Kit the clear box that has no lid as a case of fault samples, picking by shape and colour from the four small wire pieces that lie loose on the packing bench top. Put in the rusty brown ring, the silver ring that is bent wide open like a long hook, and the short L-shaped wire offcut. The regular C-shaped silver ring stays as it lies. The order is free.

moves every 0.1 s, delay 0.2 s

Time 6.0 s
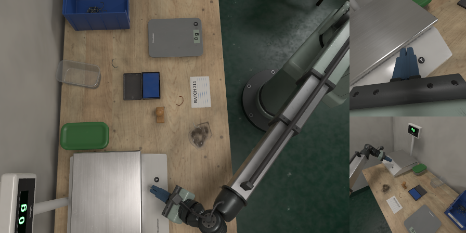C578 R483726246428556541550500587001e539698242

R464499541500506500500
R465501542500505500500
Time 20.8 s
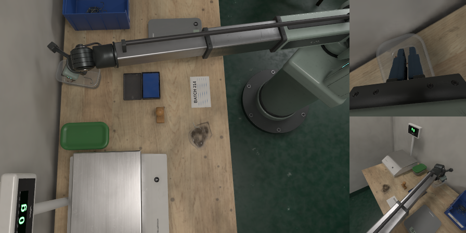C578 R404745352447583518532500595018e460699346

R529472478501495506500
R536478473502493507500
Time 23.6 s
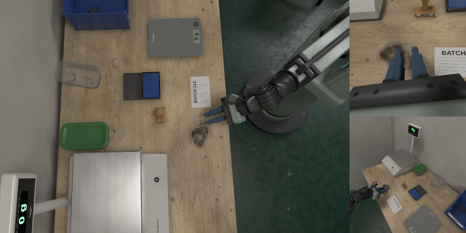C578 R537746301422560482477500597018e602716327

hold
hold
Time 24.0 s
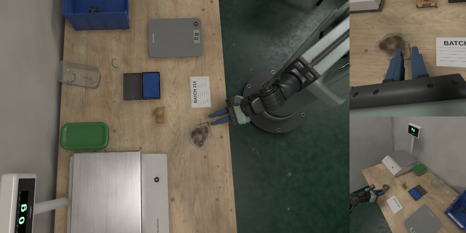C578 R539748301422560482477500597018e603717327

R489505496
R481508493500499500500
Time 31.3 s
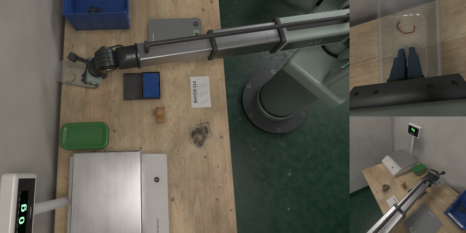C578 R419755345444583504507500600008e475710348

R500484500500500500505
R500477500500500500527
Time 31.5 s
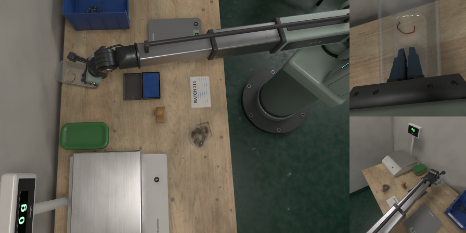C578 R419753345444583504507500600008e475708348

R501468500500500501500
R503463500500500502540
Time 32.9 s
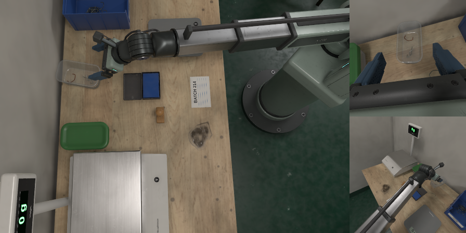C578 R437719346423564505506500600094e505688348

hold
hold
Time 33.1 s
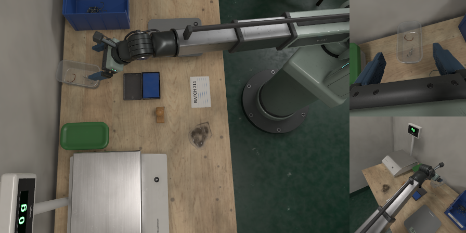C578 R437719346423564505506500600094e505688348

hold
hold
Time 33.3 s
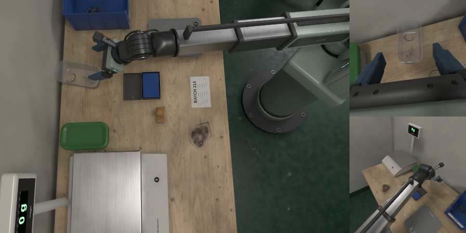C578 R437719346423564505506500600094e505689348

hold
hold
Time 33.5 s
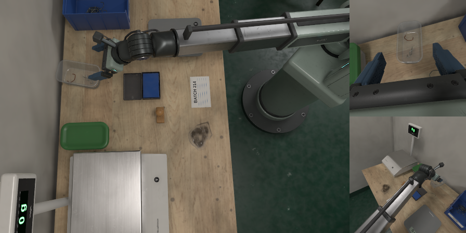C578 R437719346423564505506500600094e505689348

hold
hold
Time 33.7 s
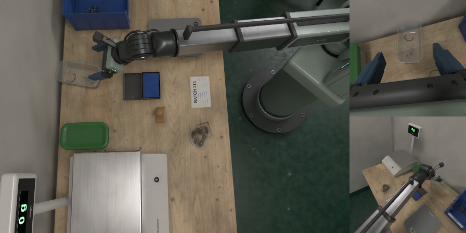C578 R437719346423564505506500600094e505689348

done
